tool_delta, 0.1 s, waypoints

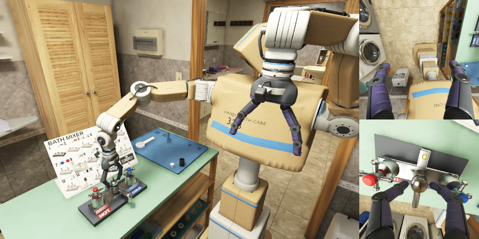R -301 642 729, 1 100 0, 46 0 89, 45, tips 0 -31 146, 0 31 146. L 200 229 410, -1 100 -1, -78 0 63, 126, tips 0 75 146, 0 -74 147. Base. Camera 759, 0 40 91, 100 -1 0

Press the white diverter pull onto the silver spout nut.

R500499500499500425501t500500500i500501500 L500500500500501500500 B500500500
